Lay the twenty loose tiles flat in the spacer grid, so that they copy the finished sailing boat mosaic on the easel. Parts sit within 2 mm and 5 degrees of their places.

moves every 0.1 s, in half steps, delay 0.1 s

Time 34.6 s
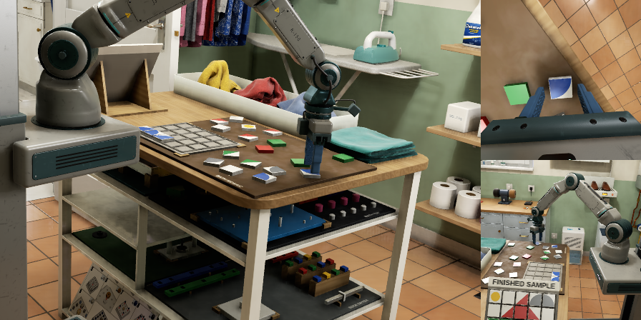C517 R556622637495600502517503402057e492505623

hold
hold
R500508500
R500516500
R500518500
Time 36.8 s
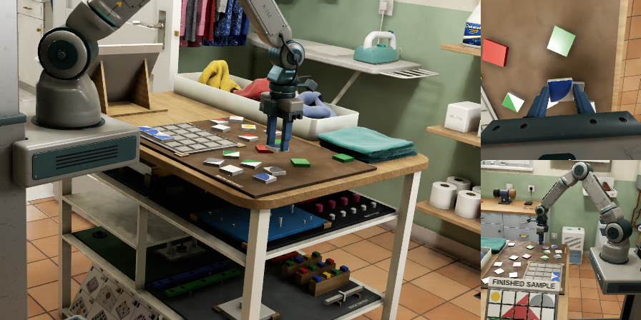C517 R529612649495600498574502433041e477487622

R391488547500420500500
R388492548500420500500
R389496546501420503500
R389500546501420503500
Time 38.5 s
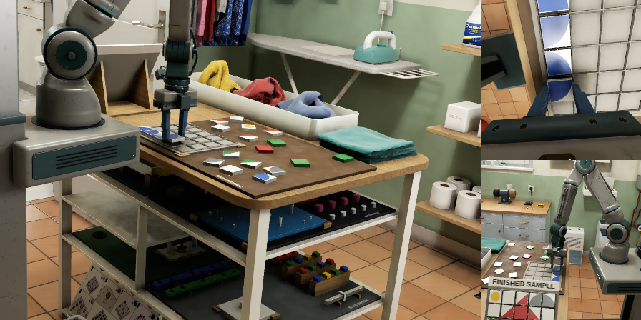C517 R468621675501600495573503568041e463480641

R501518498
R502520501
R502512501
R500506500
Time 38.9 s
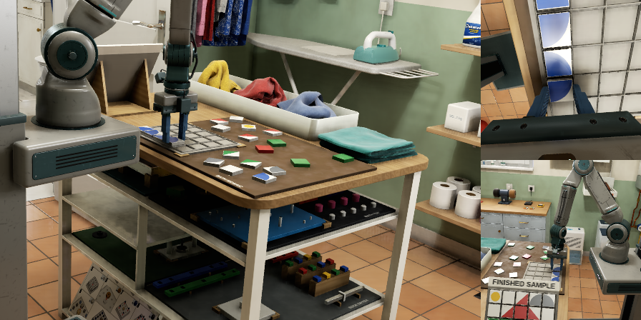C517 R468624675501600495573503568041e464481644

hold
hold
R500502500501500498516
hold
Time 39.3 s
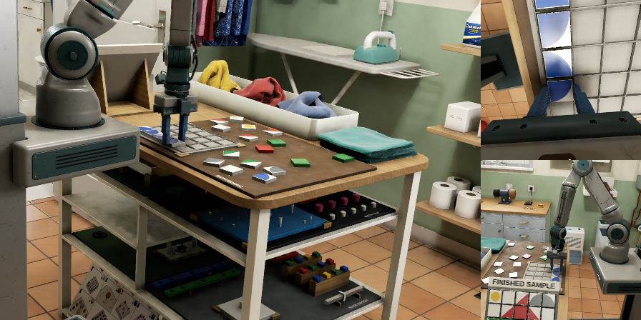C517 R468624675501600495573503568041e464481644

hold
hold
R501496498
R504486498499502502500
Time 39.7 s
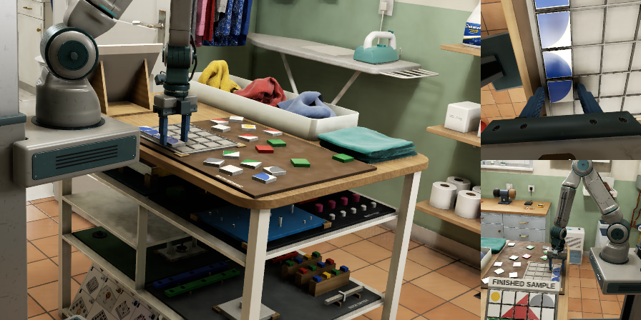C517 R468624675501600495573502568057e463481644

R510472492499506502500
R531460472500522500500
R551452453500540500500
R571458434500554500500
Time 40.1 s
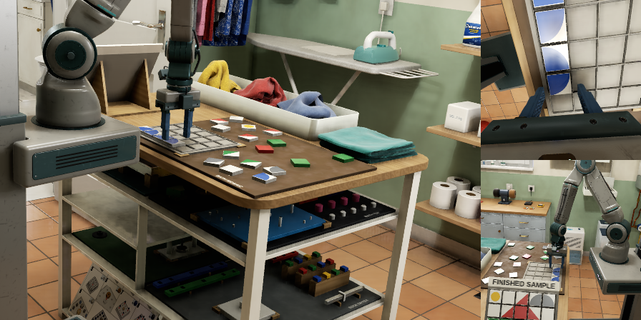C517 R472618671501600495580503560057e462477633

R581468427500558500500
R586478423500560500500
R587484421500560500500
R587492421500560500500
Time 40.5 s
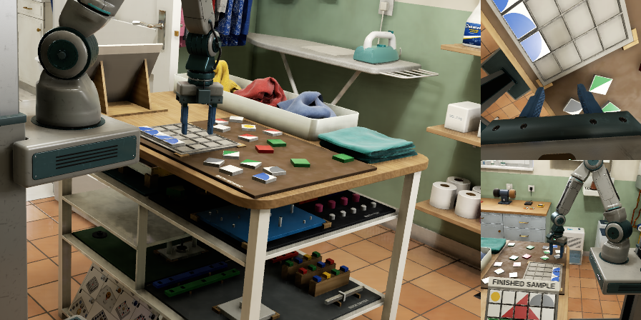C517 R486612658498600495596503528057e461475623

R587500421500560500500
R587504421498560499500
R588506420498560499500
R584512422500560500500
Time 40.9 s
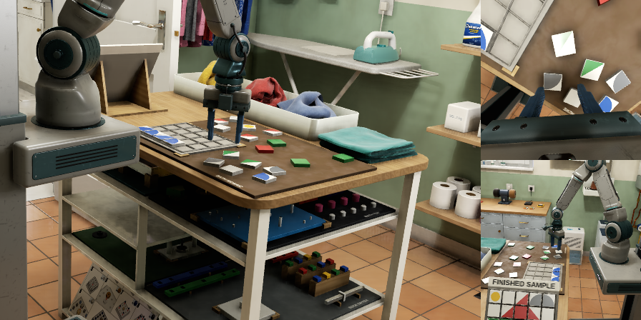C517 R506611640496600496598503481057e466479614

R583520423500560500500e540532466
R579532430498554499500
R569540438498546499500
R547542459499528497500
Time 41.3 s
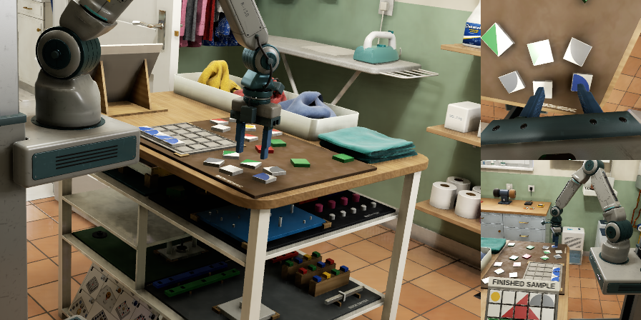C517 R522616625495600498583503444057e475486608

R525534478
R508520496
R503506499500500500500
R500500500
